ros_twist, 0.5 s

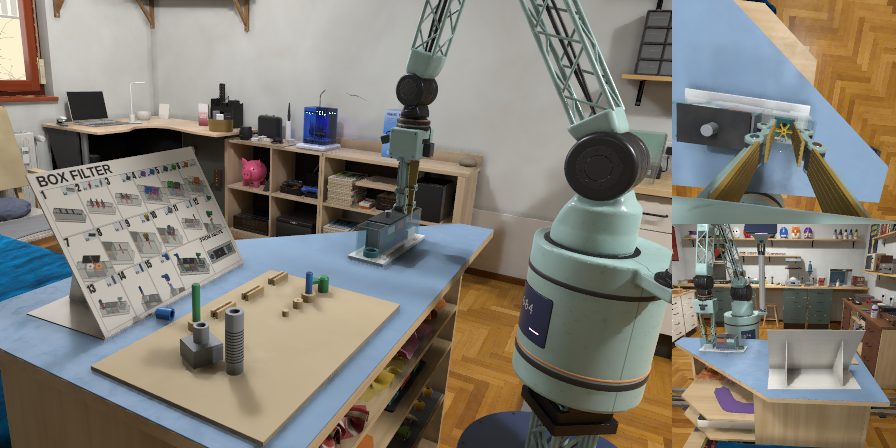R 362 -361 81, 1 -1 -100, -60 -80 0, 31. Base. Camera 751 1014 465, -14 -95 -29, -99 13 6

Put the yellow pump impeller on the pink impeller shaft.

twist: {linear: {x: 0.000, y: 0.000, z: -0.009}, angular: {x: 0.00, y: 0.00, z: 0.00}}
gripper: {position: 0.019}
cmd_vel: {linear: {x: 0.000, y: 0.000}, angular: {z: 0.000}}
